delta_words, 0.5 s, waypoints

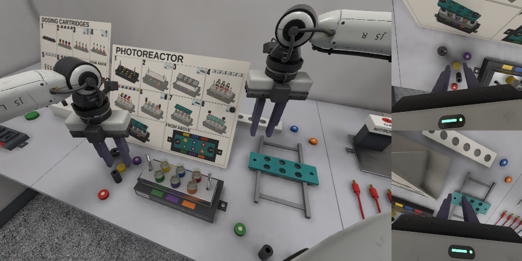R 182 342 370, 0 100 0, 100 0 -10, 31. L -219 414 320, 0 100 0, 100 0 -1, 40. Base. Head -25 43. Camera 449, 0 68 74, 100 0 0

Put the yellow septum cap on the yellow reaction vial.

L down 21 away 1 B500500500
